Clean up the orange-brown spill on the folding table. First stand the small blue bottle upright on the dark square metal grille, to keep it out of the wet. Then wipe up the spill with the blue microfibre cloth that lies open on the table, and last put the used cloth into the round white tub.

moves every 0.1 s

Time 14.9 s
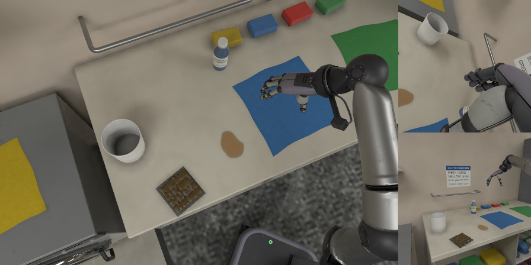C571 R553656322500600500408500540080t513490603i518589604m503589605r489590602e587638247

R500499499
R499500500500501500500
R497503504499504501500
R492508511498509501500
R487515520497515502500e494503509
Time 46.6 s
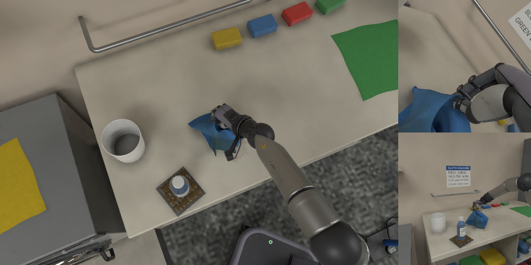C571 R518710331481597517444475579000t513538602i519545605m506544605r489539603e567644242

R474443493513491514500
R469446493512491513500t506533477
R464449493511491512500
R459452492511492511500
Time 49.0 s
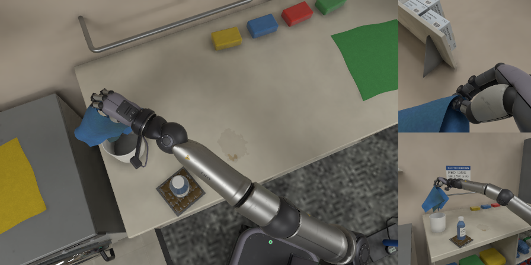C571 R443656322429558541451418531000t512537603i518543605m506544605r489538603e546666257

hold
hold
hold
hold
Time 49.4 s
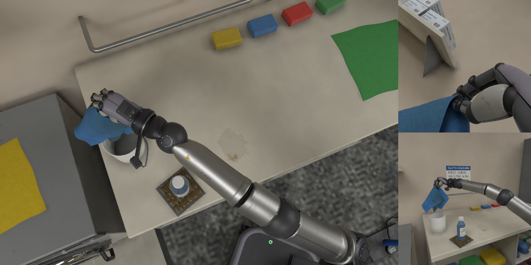C571 R443656322429558541451418531000t512537603i518543605m506544605r489538603e546666257

hold
hold
hold
hold
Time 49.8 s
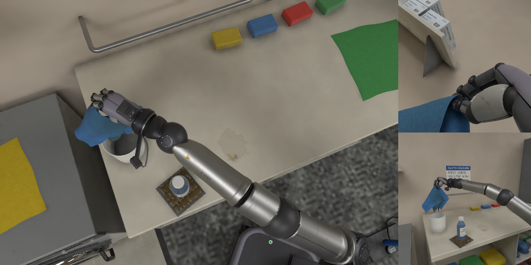C571 R443656322429558541451418531000t512537603i518543605m506544605r489538603e546666257

hold
hold
hold
hold
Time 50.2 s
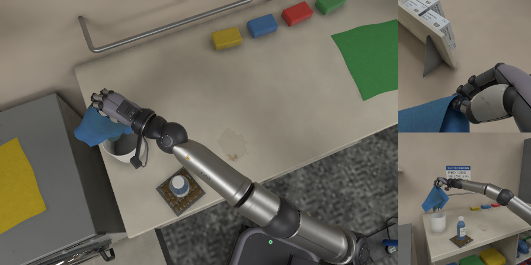C571 R443656322429558541451418531000t512537603i518543605m506544605r489538603e546666257

hold
hold
hold
hold
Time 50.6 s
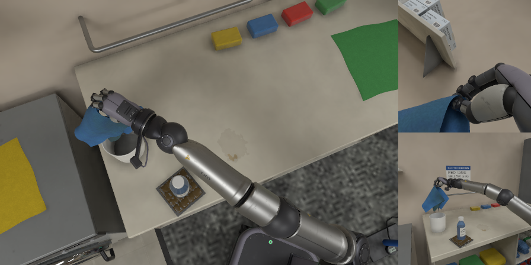C571 R443656322429558541451418531000t512537603i518543605m506544605r489538603e546666257

hold
hold
hold
hold
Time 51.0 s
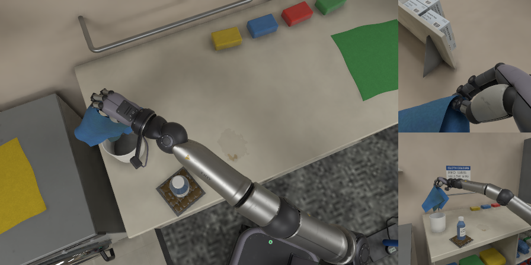C571 R443656322429558541451418531000t512537603i518543605m506544605r489538603e546666257

hold
hold
hold
R503499499
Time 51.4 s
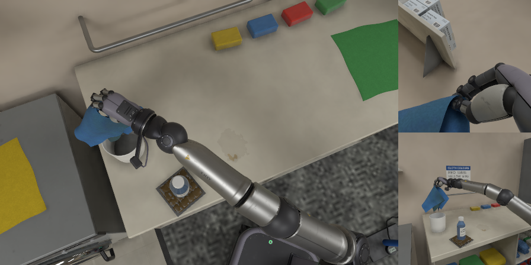C571 R443656322429558541451418531000t512537603i518543605m506544605r489538603e546666257

R512499500499500498500
R525499502497501495500
R542500503494501492500e527465485
R555503504493502489500e532463480
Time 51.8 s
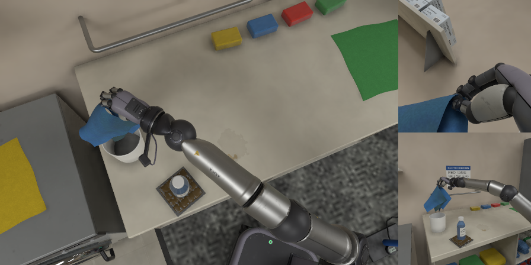C571 R450657323433563539448422534000t512537603i518543605m506544605r489538603e551658254

R561509504491502487500e531467478
R561516505491503485500e526475478
R558524506490503485500e521482481
R554531506490503485500e516487484
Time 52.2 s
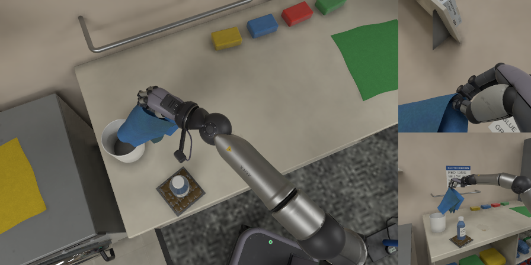C571 R472662324445577533437436544000t512537603i518543605m506544605r489538603e562648246

R550538506490503485500e512491488
R546542505490503485500e508494492
R544544504490503485500e506496495
R543545504491503485500e504497497
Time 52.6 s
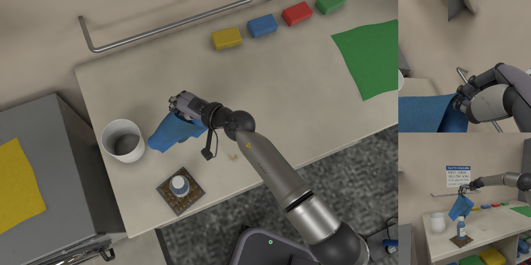C571 R488676326459587526430452552000t512537603i518544605m506544605r489538603e566645243

R542546503491503486500m498487493e504498499
R541546502492503487500e503499501
R539547501492503488500e503499503
R538548500492502488500i497477487e503499506
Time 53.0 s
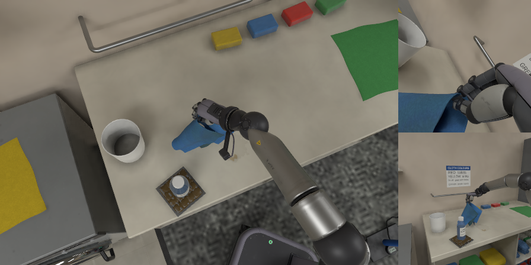C571 R505695327476596516425472560000t512537602i518544605m504545605r489538603e567644243

R537549498493502489500e504499508
R536549497494502490500e505499510
R535549495495502491500t507534477
R534549495495502492500
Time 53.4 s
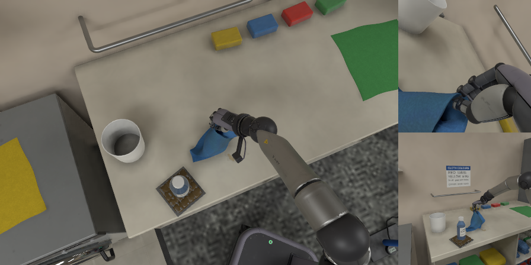C571 R519713326488599508424486564000t512538602i518544605m504545605r489538603e569644247

R534550495495501492500
R532548495495501492500e508501522
R527540495496501493500
R520529496497501495500
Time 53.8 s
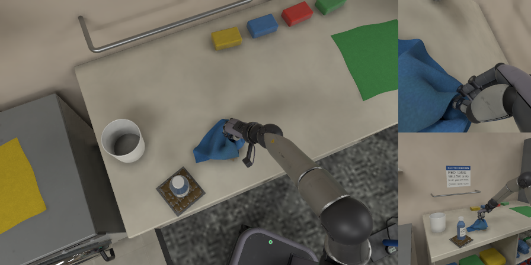C571 R531730325498600502424497565000t512538602i518545605m504545605r489538603e573644254

R511517497
hold
R501502498
hold
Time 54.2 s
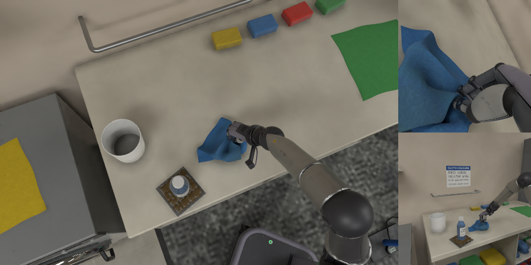C571 R534735324500600500425500566000t512538602i519545605m504545605r489538603e574644257

hold
hold
hold
hold
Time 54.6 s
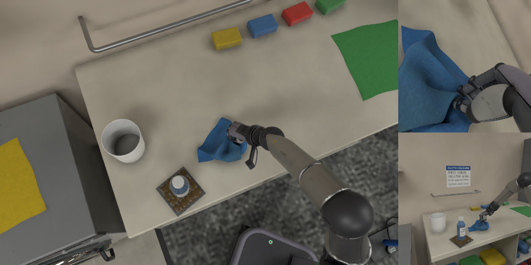C571 R534735324500600500425500566000t512538602i519545605m504545605r489538603e573644257

R499500500
hold
hold
R500500499
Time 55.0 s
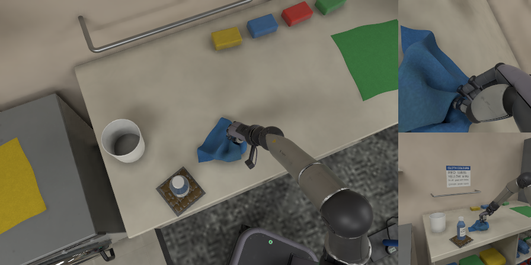C571 R534735324500600500425500566000t512538602i519545605m504545605r489538603e573644257

hold
hold
R500507496
R500514492
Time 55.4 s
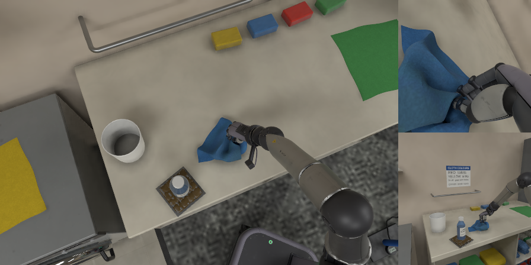C571 R534736324500600500425500566000t512538602i519545605m504545605r489538603e574644257

R500517486m500486492e511499511
R501516480e509498505
R501511473e503496493
R501509468499500499500e495496482
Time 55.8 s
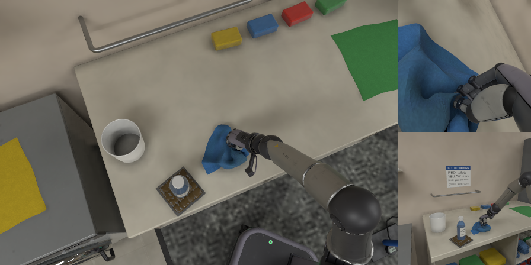C571 R534739318499600501425499566000t512539602i519545605m505545605r489538603e577643258

R501508467e488498473
R500508467e483500467
R500508467e484501467
R498508468
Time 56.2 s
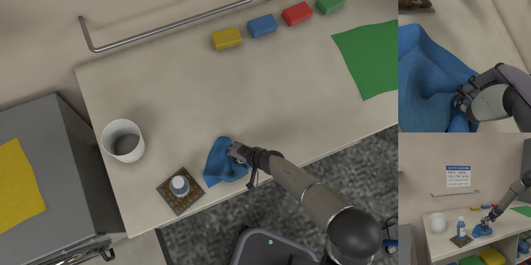C571 R534739308500600501425499566000t512539602i519545606m505545605r489538603e573642247

R491508478
R485508490
R485508507
R489508520
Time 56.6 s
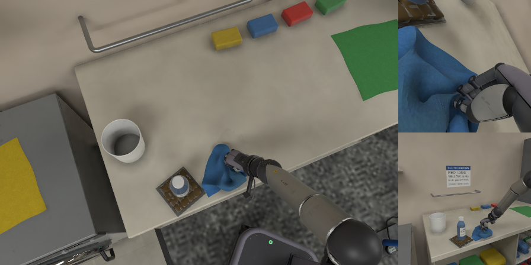C571 R531739302500600501425499566000t512539602i519545605m505545605r489538603e572642244

R494508529e489509522
R497508533e483512518
R498507534e483512518
R498507534e487511521
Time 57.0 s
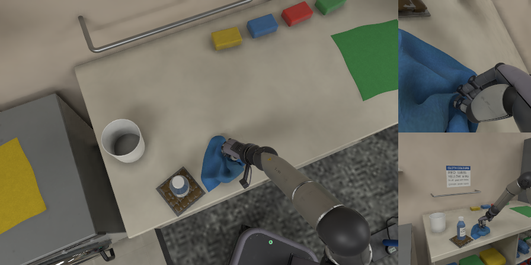C571 R529739312500600500425500566000t512539602i519545605m505545605r489538603e569644251

R498502534e491510519
R498495532500500500500
R497480524501500502500
R496463514504499505500
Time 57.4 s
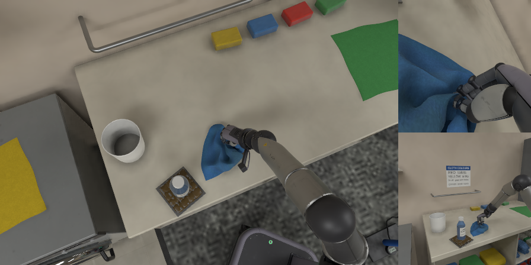C571 R529737323500600500425500566000t512539602i519545606m505545605r489538603e566647255

R493446503507498510500
R490438497510497514500e518484473
R488436494511497516500e518486471
R486437494511497516500e511491469
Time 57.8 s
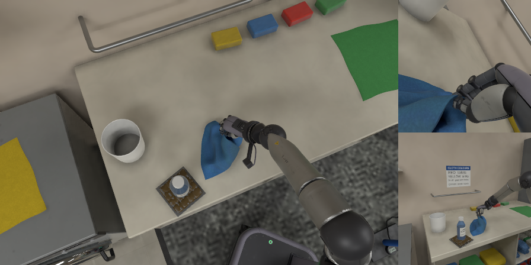C571 R525717324485598510424482562000t512538602i519545605m505545605r489538603e571642246

R481439494511497516500e510494473
R476440494511497516500e509496479
R470443495510497516500e507497485
R465447495509497515500e503499490
